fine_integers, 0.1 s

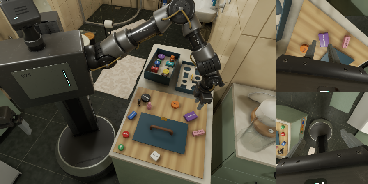R 371 -109 331, 0 0 -100, 0 -100 0, 110. L 305 686 116, -1 0 -100, 97 -23 -1, 35. Camera 741 224 868, -62 18 -77, 28 96 0
37072,-10918,33065,31413,7,18,11000,30487,68564,11635,-24584,-19473,95,3498

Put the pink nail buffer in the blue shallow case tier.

37110,-10960,33037,31419,-2,-7,11000,35623,67288,11508,-23906,-20335,-89,3498
